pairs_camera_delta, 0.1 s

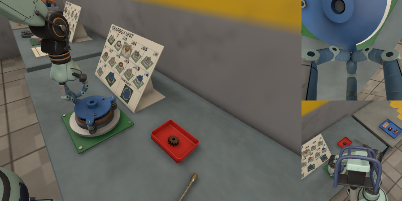R -291 -12 585, -3 78 62, -88 27 -39, 4, tips 0 -12 133, 8 4 133, -8 4 133. Base. Camera 465, 3 -78 -62

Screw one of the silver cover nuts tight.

position x=-4 y=+1 z=+5 rotation rx=+0.7 ry=-17.6 rz=-14.0 grip=-4 thumb thumb_x=+0 thumb_y=+3 thumb_z=-2 index index_x=-5 index_y=-2 index_z=-4 middle middle_x=+5 middle_y=-2 middle_z=-4
